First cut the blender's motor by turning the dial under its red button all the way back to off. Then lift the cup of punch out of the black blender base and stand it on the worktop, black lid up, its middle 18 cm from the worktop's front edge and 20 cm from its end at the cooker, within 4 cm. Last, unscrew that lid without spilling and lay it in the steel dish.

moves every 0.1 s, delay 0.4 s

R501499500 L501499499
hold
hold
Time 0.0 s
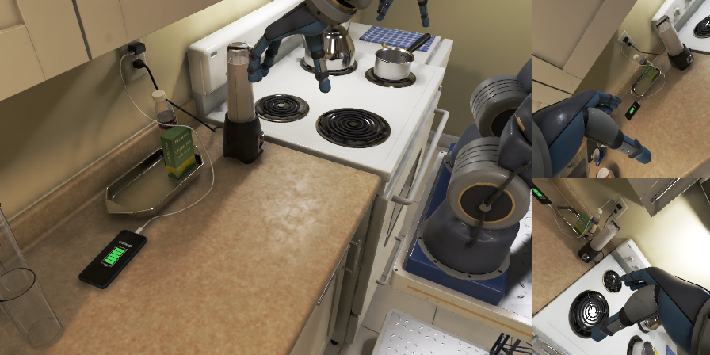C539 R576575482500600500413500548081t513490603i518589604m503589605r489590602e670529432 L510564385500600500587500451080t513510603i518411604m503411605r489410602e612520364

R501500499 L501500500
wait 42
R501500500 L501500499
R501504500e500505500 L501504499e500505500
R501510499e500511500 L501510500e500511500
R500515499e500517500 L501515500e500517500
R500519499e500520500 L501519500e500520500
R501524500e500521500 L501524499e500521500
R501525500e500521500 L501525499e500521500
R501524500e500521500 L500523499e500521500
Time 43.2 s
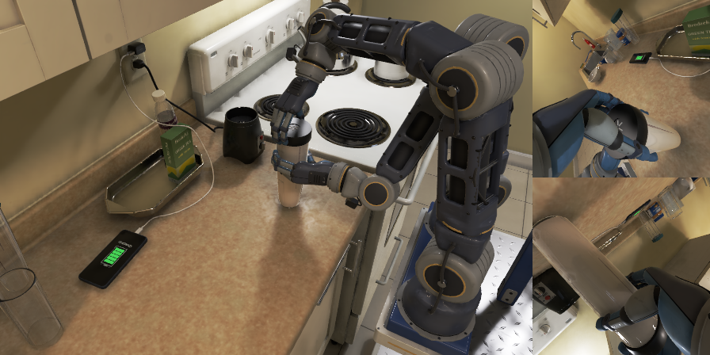C539 R514637438461499592408500461064t512501606i518577607m503577605r489577602e600570429 L512619439500600501565499576071t512507604i518425606m504422606r490423603e579568391

Lt500498500i500501500m500501500r500501500
Lt500502499i500498500m500498500r500498500
Lt499504498i500496500m500496500r500496500
Lt499506496i499490499m500486498r500488499
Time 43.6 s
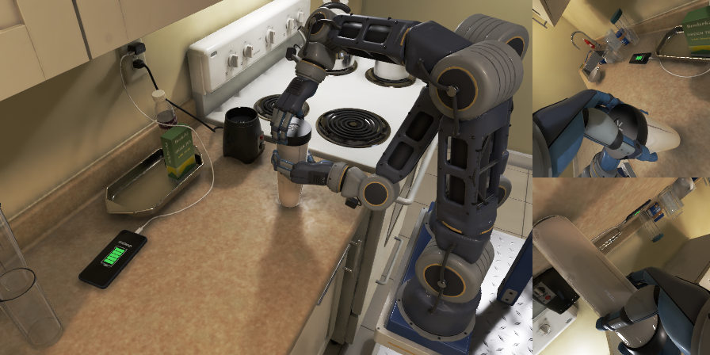C539 R514637438461499592408500461064t512501606i518577607m503577605r489577602e600570429 L512619439500600501565499576071t512507604i518425606m504422606r490423603e579568392

Lt499514492i499479493m500483495r500482496
Rt499534497r501490501 Lt499514490i500484494
Lt499506496
Lt502497502
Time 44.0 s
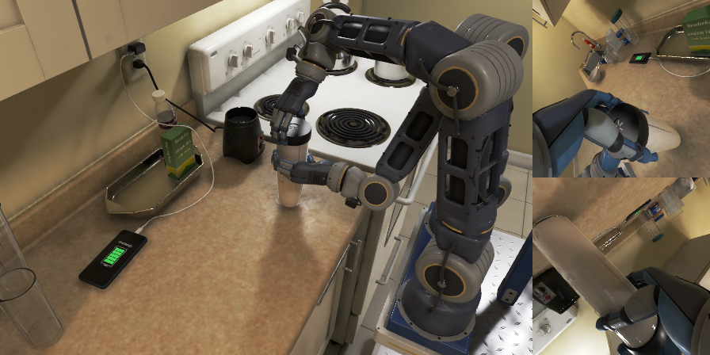C539 R514637438461500592408500461064t512501606i518577607m504577605r489577602e600570429 L512619439500600501565499576077t513511603i518423606m504420606r490421603e579568391

Lt501494505
Rr501492500 Lt503495503
Lt499497501
L502500499499503500500
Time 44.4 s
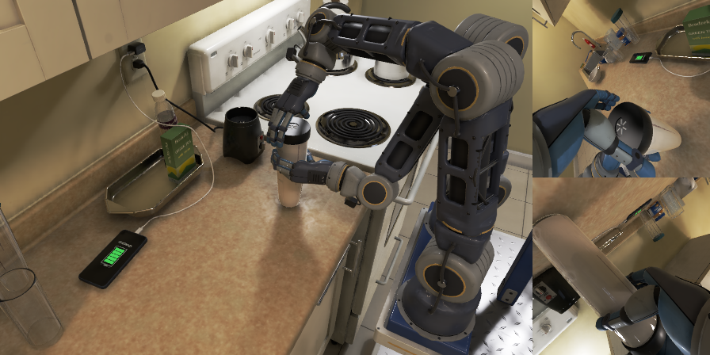C539 R514637439461500592408500461064t513501606i518577607m504577606r489577602e599570429 L512619439500600501565499576080t512525594i518405600m504403601r490404599e579568391

L503500498499510500500
L503499498500520500500
L502498500500529500500
L502497502500537500500
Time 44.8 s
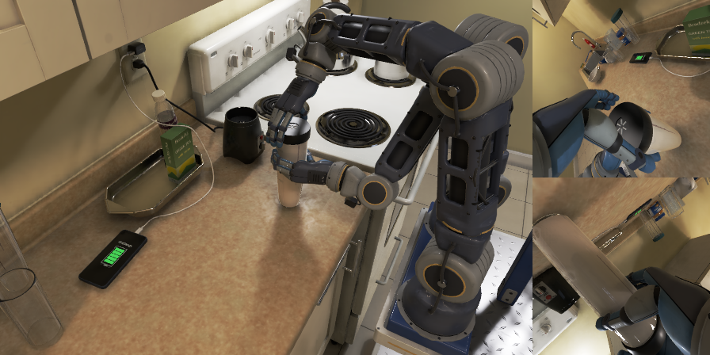C539 R514637439461500592408500461064t513501606i518577607m504577606r490577603e599570429 L512619439500600501565499576080t514518599i518404600m504403601r490403599e579568391

L503496503501543500500
L504496502501546500500
L504497501500546500500
L504498501500545501500
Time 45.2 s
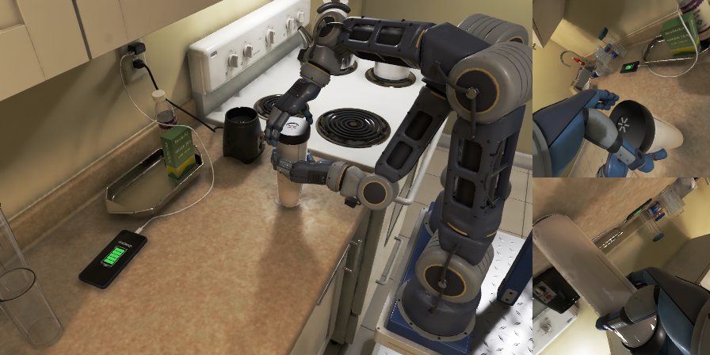C539 R514637439461500592408500461064t513501606i518577607m504577606r490577603e599570429 L512619438501600500583500555080t512518600i518404600m504403601r490403599e585567386

L504499500501542501500
L505499499501539500500
L505499499500539500500e492501487
L504499500500539501500
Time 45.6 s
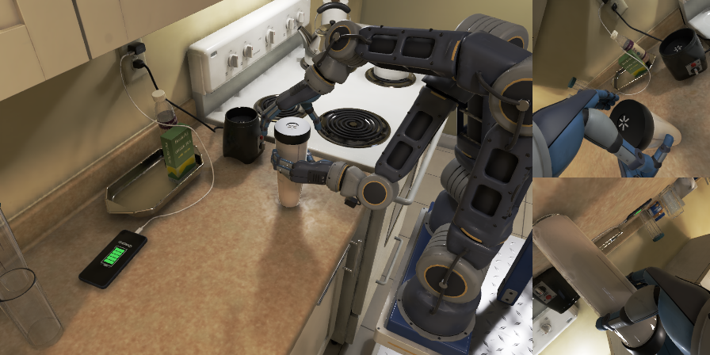C539 R514637439461500592408500461064t513501606i518577607m504577606r490577603e599570429 L514618439501600500600499492080t512518600i518404600m504403601r490403599e596566377

L504499500500539501500
L504499498500540500500
L504500498500542500500
L503499498500544500500
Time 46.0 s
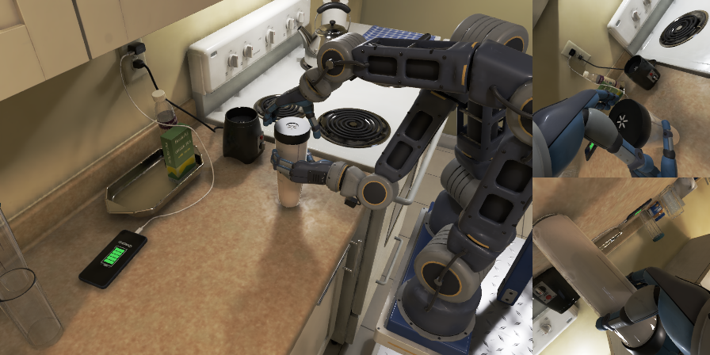C539 R514637439461500592408500461064t513501606i518577607m504577606r490577603e599570429 L515618440501600500577500436080t512518600i518404600m504403601r490403599e597567370

L503499497500543500500
L503500497501537500500
L502500498501528500500
L501500498500515501500
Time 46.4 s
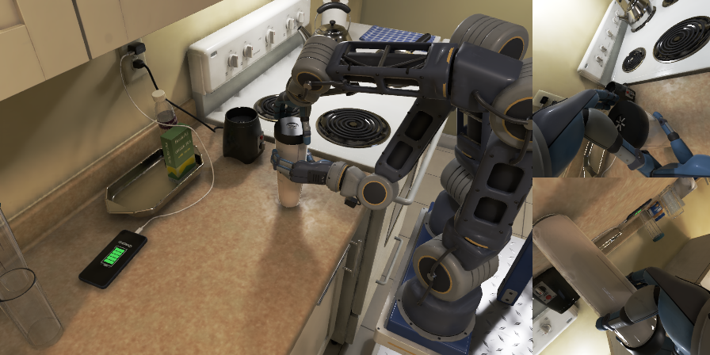C539 R514637439461500592408500461064t513501606i518577607m504577606r490577603e600570429 L516619439501600500527500404080t512518600i518404600m504403601r490403599e590567372

L501500499
hold
hold
L501499500t500495502i500504502m499505503r499506503
